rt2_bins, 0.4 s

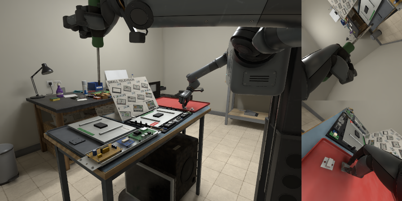R 402 -524 27, 17 3 -98, 50 86 11, 0, tips 16 34 124, 24 57 125, 6 44 69, -13 41 61. L 514 492 454, 88 45 -12, -44 89 13, 0, tips 23 -35 94, 25 -44 66, 6 -38 66, -13 -38 60. Base. Camera 195 796 370, 34 -91 -22, -94 -35 -1

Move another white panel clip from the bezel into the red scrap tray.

0 127 129 126 128 128 128 254 128 128 128 128 128 128 128 128 128 128 128 128 128 128 128 128 128 128 255 128 128 128 128 128 128 128 128 128 128 128 128 128 128 128
